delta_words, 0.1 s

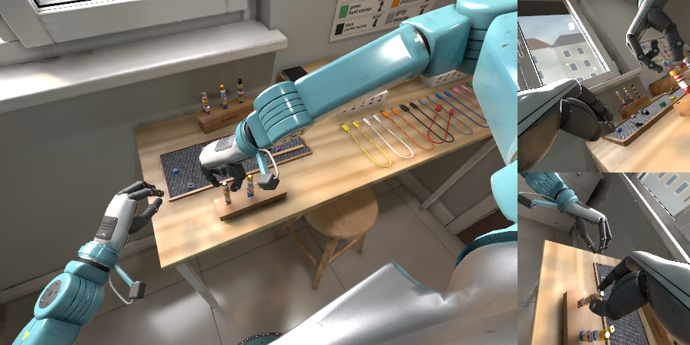R -70 426 288, 0 100 0, -96 0 27, 11, tips 16 29 124, 15 66 126, 7 43 74. L -223 468 280, 32 59 75, 0 79 -62, 2, tips 15 -38 124, 21 -55 125, 4 -56 125. Base. Camera 523, 0 80 60, 100 0 0

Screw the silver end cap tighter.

R up 1 ccw 16 close 1t500500500i499500500m500500500 L right 0 close 1t500500500i500500500m500500500 B500500500
